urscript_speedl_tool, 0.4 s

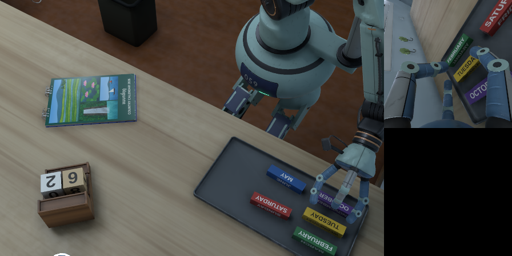R 323 875 401, -46 49 -74, 25 87 42, 56, tips 0 -8 138, 44 26 152, -44 25 151. Base. Camera 967, 0 82 58, 100 0 0

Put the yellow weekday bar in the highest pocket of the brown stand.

speedl(in_tool([0.000, 0.000, 0.000, 0.00, 0.00, 0.00]), a=5)
rq_move(115)
set_thumb([0.000, 0.032, -0.017])
set_index([0.025, 0.016, -0.007])
set_middle([-0.028, 0.016, -0.007])
set_base([0.000, 0.000, 0.000])
